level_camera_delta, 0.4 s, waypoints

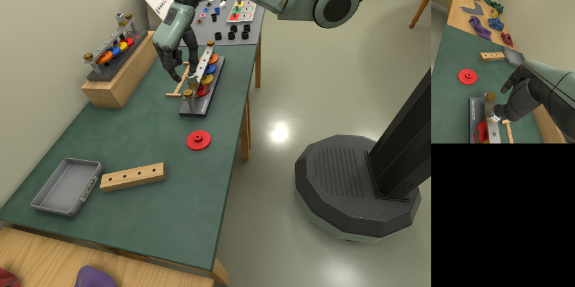R -141 346 541, 0 100 0, -74 0 -67, 19, tips 19 30 149, 20 83 150, 8 53 89, -13 48 80. Base. Camera 1310, -12 78 61, 99 15 0

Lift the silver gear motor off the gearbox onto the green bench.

R508511529500510500501t500500500i500500500m500500500r500500499 B500500500
